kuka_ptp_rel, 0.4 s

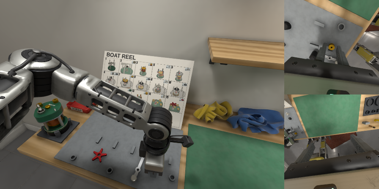R joints 131 64 -98 100 -66 116 -140, 370 -330 362, 0 0 -100, 0 -100 0, 110. L joints 92 19 -113 109 84 -68 4, 354 34 26, 0 0 -100, -100 -6 0, 30. Torso joints 416. Base. Head 13 36. Camera 125 20 480, 79 18 -58, 23 -97 0

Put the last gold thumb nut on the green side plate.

L: PTP_REL {A1 -1.24, A2 -0.38, A3 -0.71, A4 -0.85, A5 -1.26, A6 0.76, A7 0.07}
